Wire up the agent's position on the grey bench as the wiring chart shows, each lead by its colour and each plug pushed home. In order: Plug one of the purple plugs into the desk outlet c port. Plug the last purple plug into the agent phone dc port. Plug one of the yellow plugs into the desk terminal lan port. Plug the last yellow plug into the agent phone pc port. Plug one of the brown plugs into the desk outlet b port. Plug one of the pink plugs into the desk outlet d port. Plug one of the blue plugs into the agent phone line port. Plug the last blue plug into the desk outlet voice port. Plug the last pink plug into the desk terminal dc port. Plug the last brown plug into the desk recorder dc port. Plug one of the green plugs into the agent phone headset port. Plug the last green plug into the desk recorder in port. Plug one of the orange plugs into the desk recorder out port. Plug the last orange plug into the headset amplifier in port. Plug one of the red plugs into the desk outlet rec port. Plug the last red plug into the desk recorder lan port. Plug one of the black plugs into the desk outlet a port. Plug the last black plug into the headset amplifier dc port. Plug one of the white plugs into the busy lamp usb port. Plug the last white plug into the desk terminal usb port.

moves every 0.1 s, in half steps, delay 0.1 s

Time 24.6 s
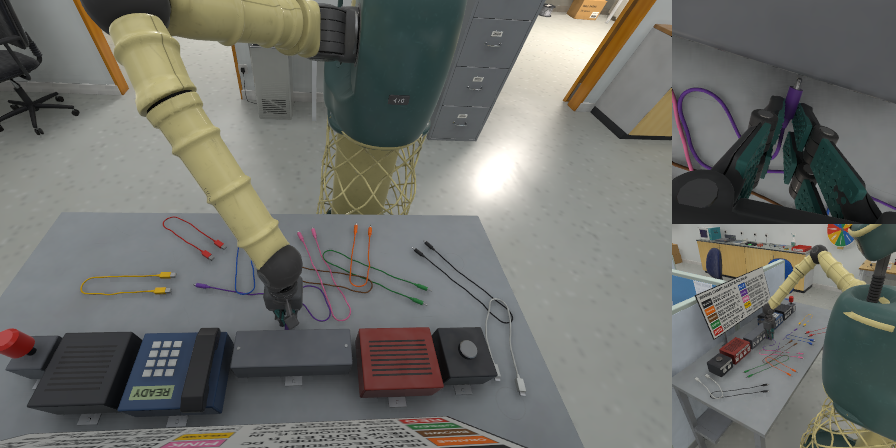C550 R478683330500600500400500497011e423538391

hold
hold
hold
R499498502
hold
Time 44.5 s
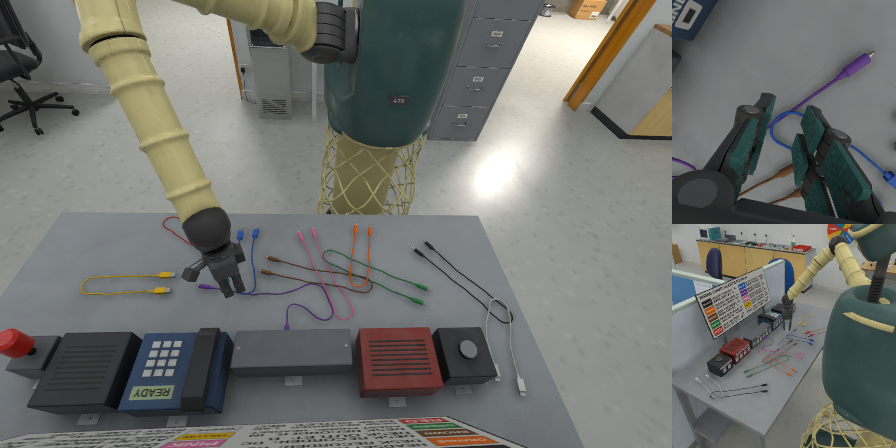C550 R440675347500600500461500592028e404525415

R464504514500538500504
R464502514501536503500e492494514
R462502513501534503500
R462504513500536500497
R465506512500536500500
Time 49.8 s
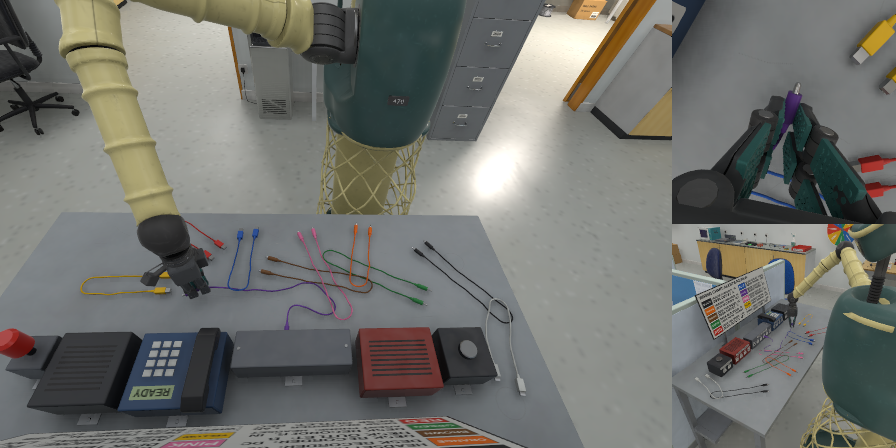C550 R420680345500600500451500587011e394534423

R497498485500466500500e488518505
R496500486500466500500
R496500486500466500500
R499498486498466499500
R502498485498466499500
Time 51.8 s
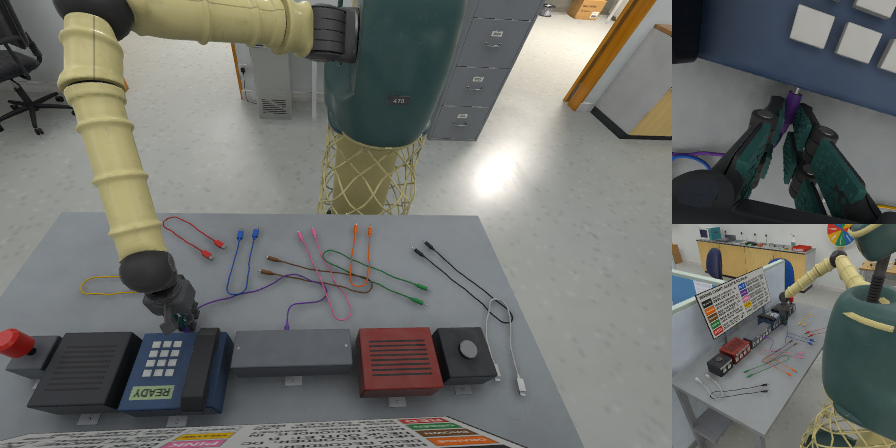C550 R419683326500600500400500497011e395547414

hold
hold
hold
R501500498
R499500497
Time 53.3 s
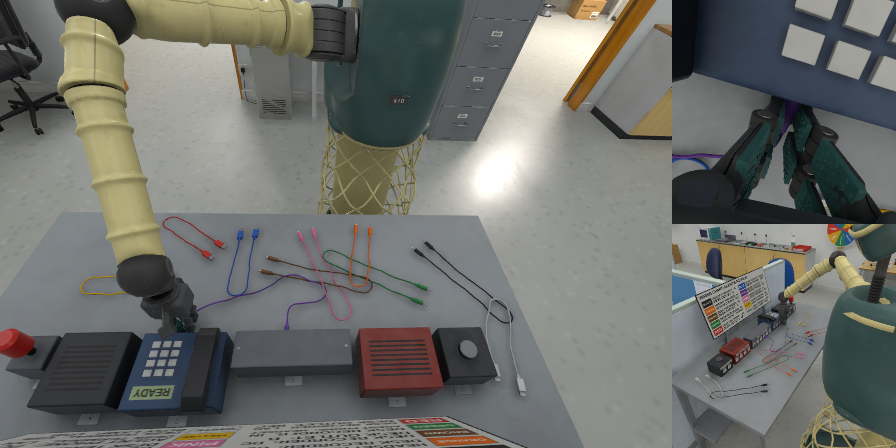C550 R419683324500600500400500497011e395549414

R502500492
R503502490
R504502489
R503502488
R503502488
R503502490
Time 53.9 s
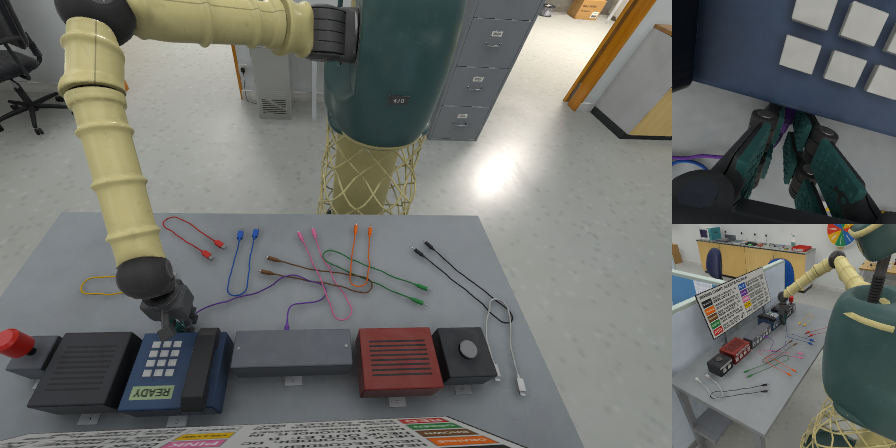C550 R419683323500600500400500498011e396549412

R503502488
R502502485
hold
hold
hold
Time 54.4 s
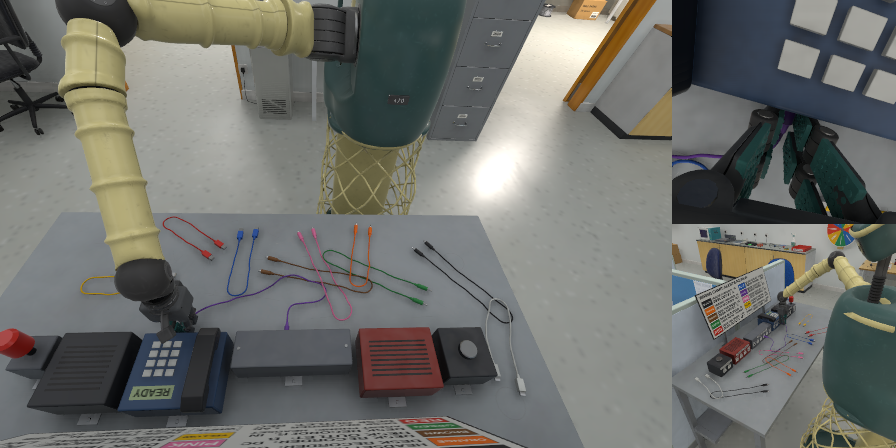C550 R419683323500600501400500498011e396549412

R504500493
R504502498497500501514
R503502499498498499512
R504502498498498499500
R499500502
hold
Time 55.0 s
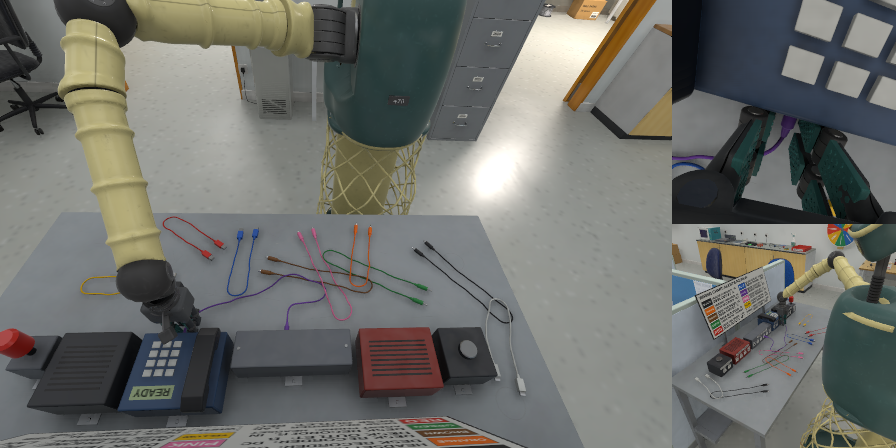C550 R419684322500600500400500497023e396549412

R500498504
hold
R502498501
R503498499
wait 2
R502482504
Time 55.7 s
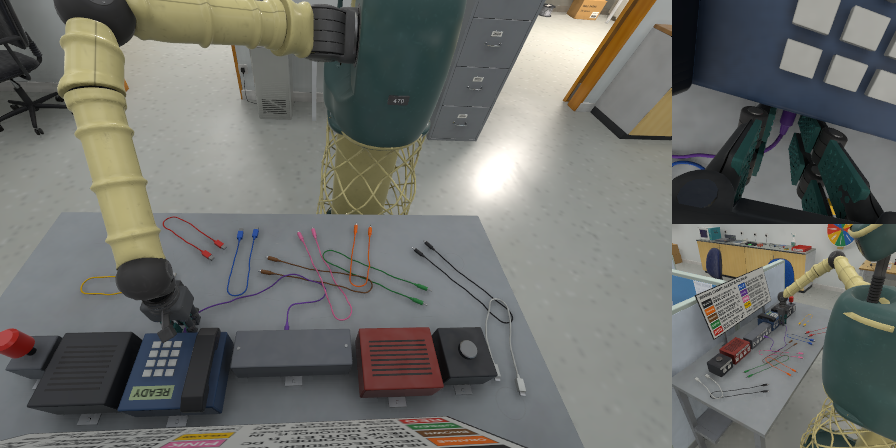C550 R419683323500600500400500497023e396549412

R501468510500498500504e488486521
R491462523500486500500
R479466532500474500500
R474476533500468500500
R472488532502466501500e469508545
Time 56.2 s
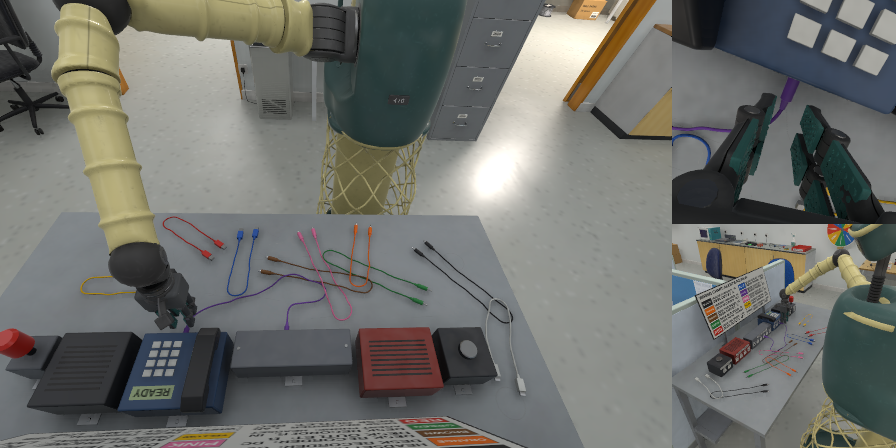C550 R416676328500600500401500484027e390545422

R470492531502464501500
R470494531500464500500
R471492529500464500505
R475492527500466500503
R477492524500464500500
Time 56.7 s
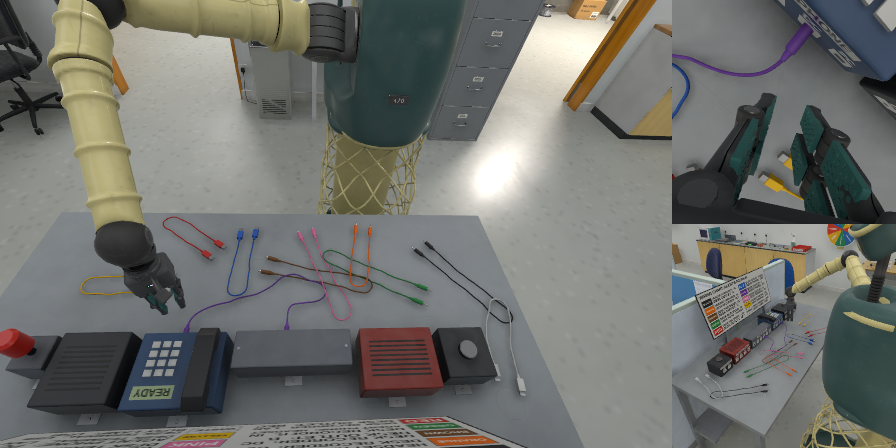C550 R408674336500600500412500452032e382548434

R477496524502464501500e481514533
R477502519502466501500
R479504516500466500500
R479506513500464500500
R480506511500464500500
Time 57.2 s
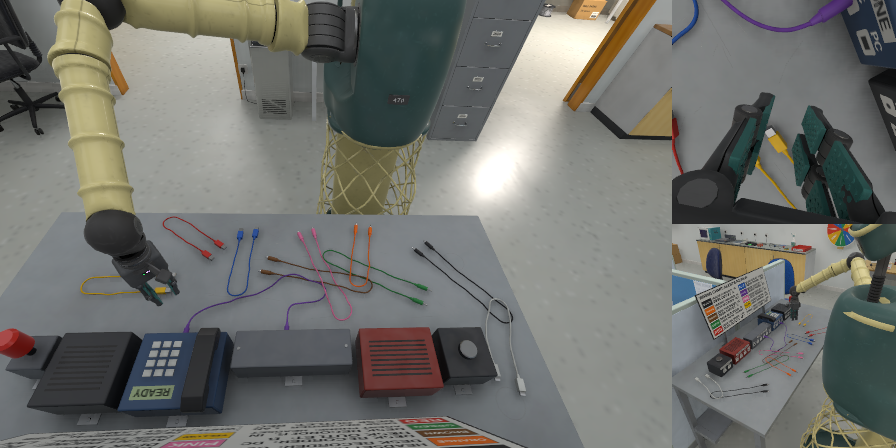C550 R401674341500600500433500426030e378552441

R479506513500464500500e489516519
R478506515500464500500
R479506513500464500500
R482504510499466502504
R481504512499466502500e491516520
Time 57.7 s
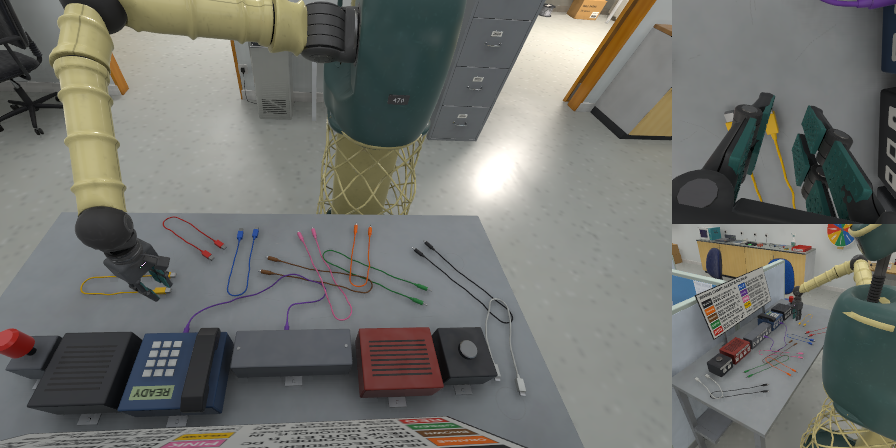C550 R395676345501600500462500407030e376555446

R480504514500464500497
R480504514500464500500
R481504512500466500500
R483512509502470501500
R484520507502474501500
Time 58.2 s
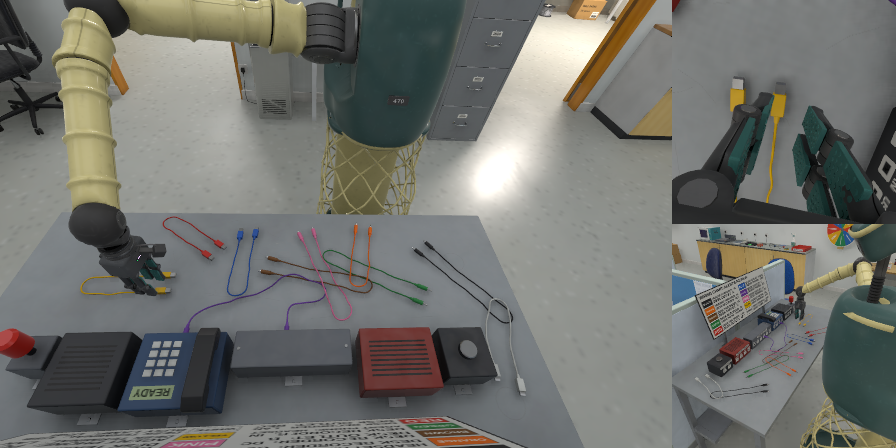C550 R389678348501600500494500400031e374559450

R491526504500484500500
R500526504
R502516504e499508497
hold
hold
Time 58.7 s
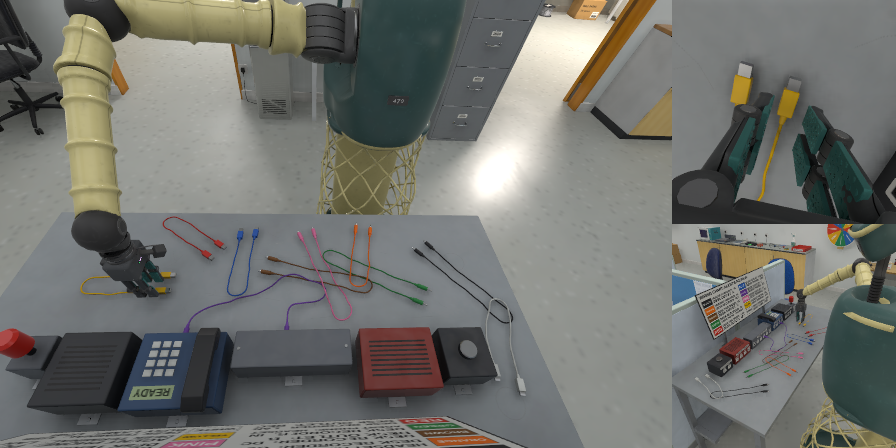C550 R387683349501600501504501400031e374560449

hold
R503498499
hold
R503498499
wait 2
R502504501
R499512502
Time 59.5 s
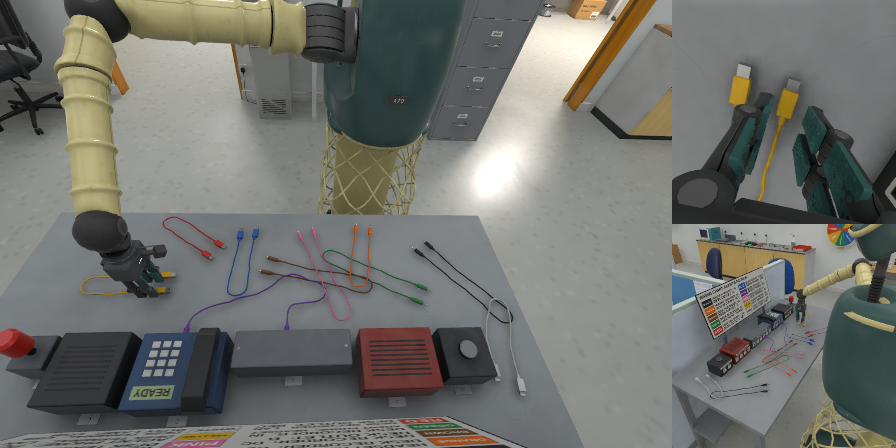C550 R388683349500600500504500400031e374560449

R499520502
R499524502
R499520502
R502512501
hold
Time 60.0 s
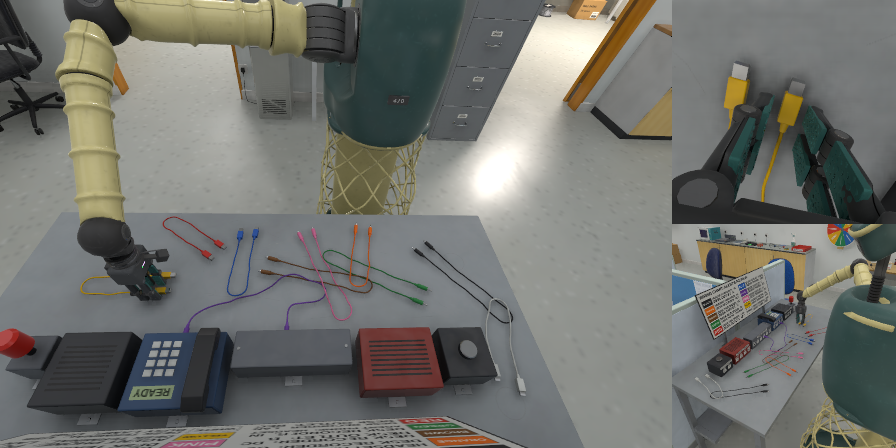C550 R387689349500600500504500400031e375561446

R503500502
hold
R502500501500498500469
hold
R502500501500500500500
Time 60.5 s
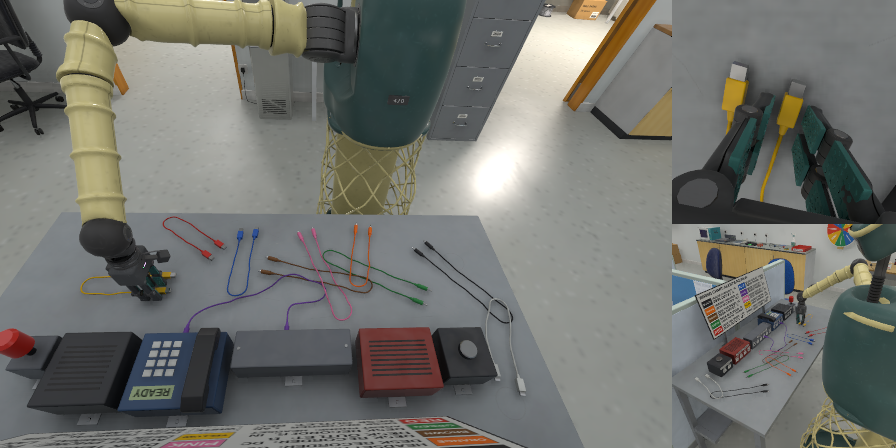C550 R387689349500600500505500400015e375561446

hold
hold
hold
R501482503
R501464503500502500500
R498458499500512500500e492498521
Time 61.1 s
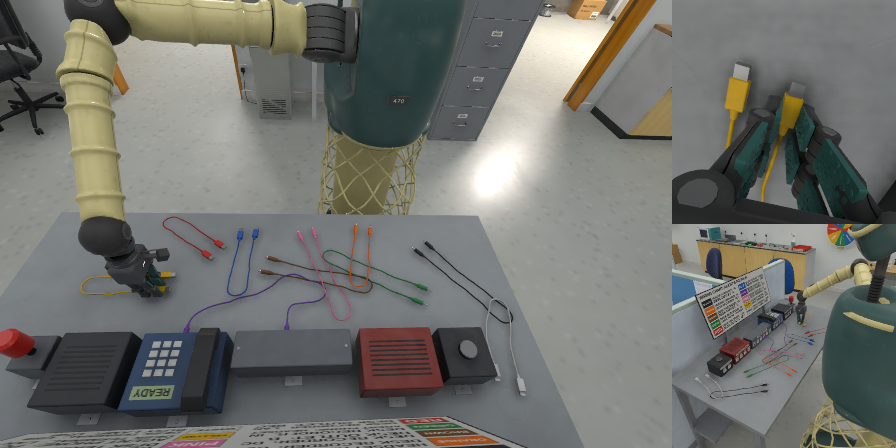C550 R387686350501600500504500400015e374561449

R497466494502522501500
R495480488502528501500
R495490488500532500500
R495496488500534500500
R496496486499534502500
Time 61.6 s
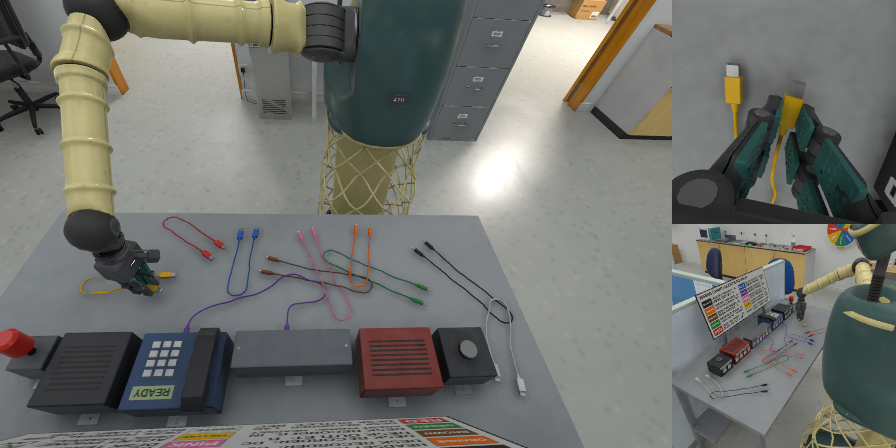C550 R385681347501600500477501403015e374559448

R496496484499532502500
R495496485500532500500
R494496487500534500500e504500489
R494496487499534502500
R494496487500534500500
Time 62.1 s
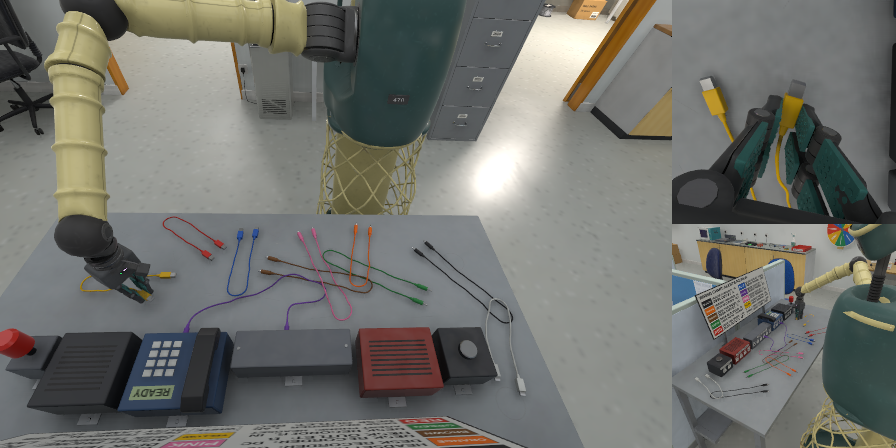C550 R383680343500600500448500415015e376557444

R496496486500532500500
R496498486500532500500
R496498486499534502500
R496498486500534500500
R496500486500532500500e506502485
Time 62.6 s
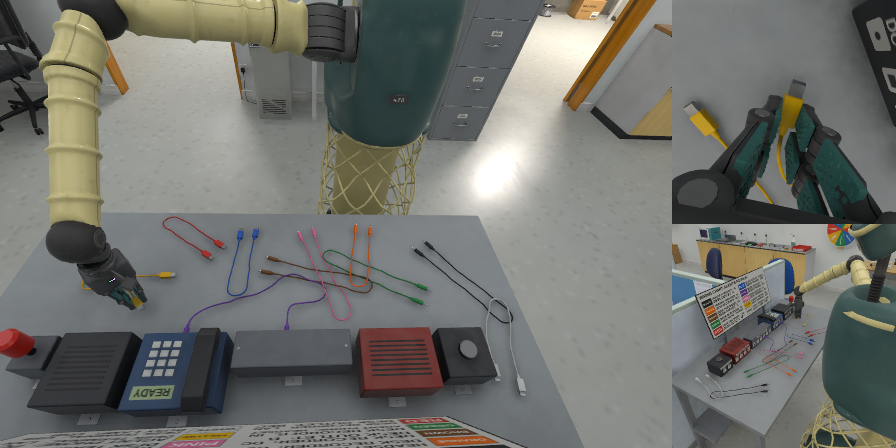C550 R382680339500600500424500435015e378555439

R496502486500532500500
R496502486499534502500
R497502485499534502500
R499502486500534500500
R498502487500532500500
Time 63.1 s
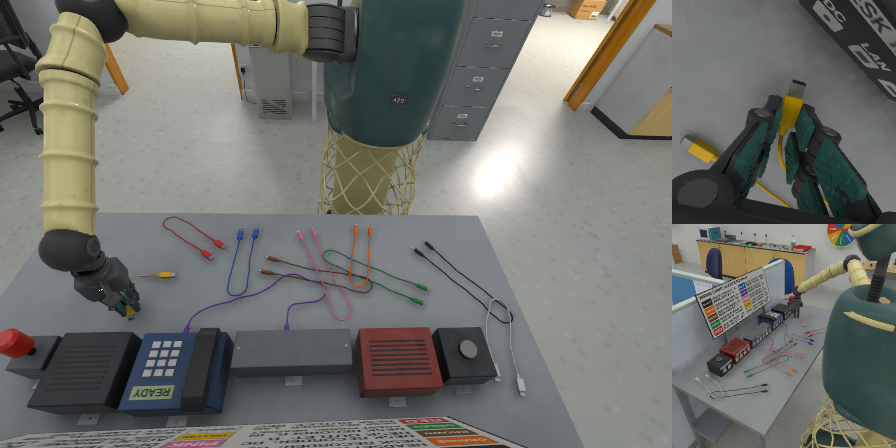C550 R381681335500600500407500462015e381555434

R497502489500532500500
R497502489500534500500e508504486
R496502486500532500500
R496502479500528500500
R498502471499522502500
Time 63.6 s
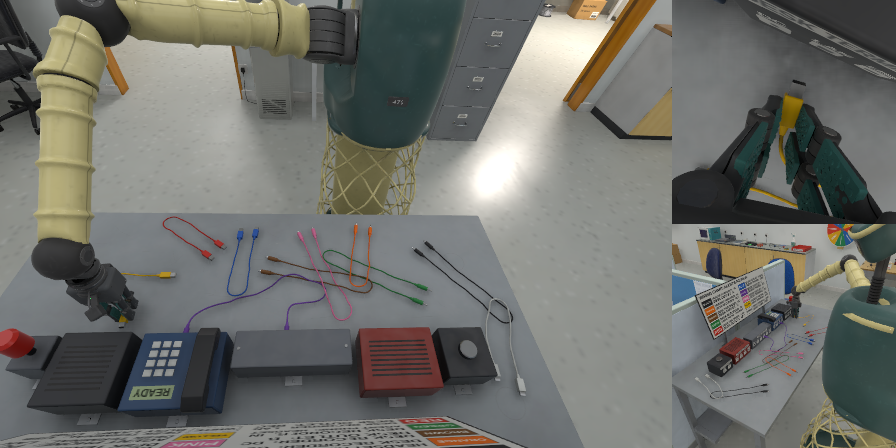C550 R379682331500600500400500491015e384555428

R499502469499514502500
R502500473
R501496482
hold
hold
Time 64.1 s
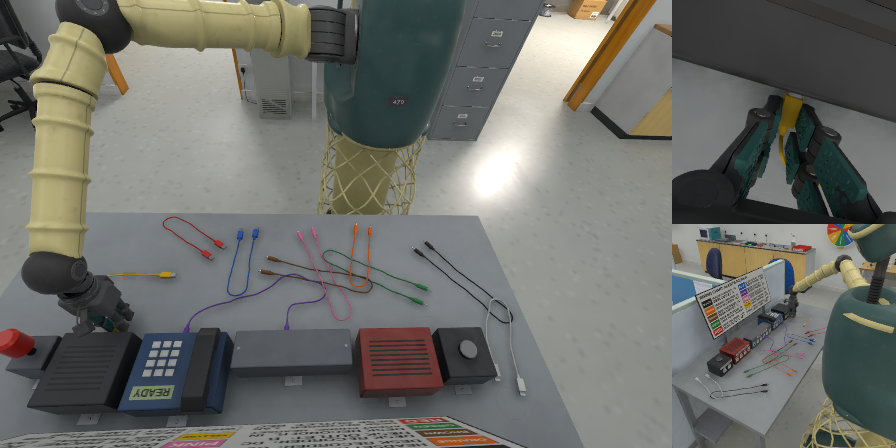C550 R379683325500600500400500497015e387555423

hold
R503498499
hold
R502498501
R500500500
R500502500
